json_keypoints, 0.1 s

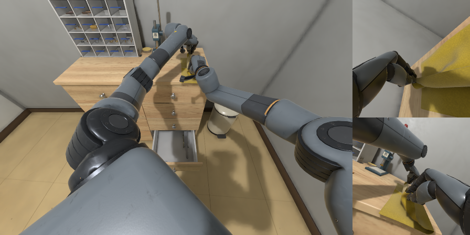R 577 414 837, 36 57 -74, 59 48 65, 0, tips 15 40 124, 24 52 125, 6 53 125, -12 46 121. L 761 569 829, 40 31 -86, -89 35 -29, 0, tips 16 -39 125, 24 -48 124, 6 -50 127, -13 -48 121. Camera 104 53 1165, 44 44 -78, 71 -71 0
{"right": {"points": [534.2, 346.3, 926.1, 571.2, 409.5, 830.5, 583.0, 419.1, 843.5], "thumb": [15.4, 40.2, 124.0], "index": [23.9, 52.1, 125.4], "middle": [5.6, 52.6, 125.4], "ring": [-12.5, 46.0, 120.6]}, "left": {"points": [712.3, 531.7, 932.4, 751.7, 572.3, 826.1, 769.5, 565.3, 831.9], "thumb": [16.3, -39.4, 124.6], "index": [23.6, -48.0, 124.1], "middle": [5.6, -50.2, 126.5], "ring": [-12.6, -47.6, 120.8]}}

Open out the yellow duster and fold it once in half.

{"right": {"points": [528.3, 353.8, 919.4, 565.3, 415.2, 822.7, 577.2, 425.4, 835.9], "thumb": [17.9, 54.8, 118.9], "index": [23.0, 42.8, 121.8], "middle": [5.6, 46.9, 122.7], "ring": [-12.6, 46.8, 120.6]}, "left": {"points": [698.3, 542.0, 922.6, 740.3, 579.8, 816.3, 757.9, 572.6, 822.5], "thumb": [17.6, -54.0, 119.7], "index": [22.7, -42.0, 121.8], "middle": [5.6, -44.0, 123.4], "ring": [-12.1, -47.2, 120.5]}}
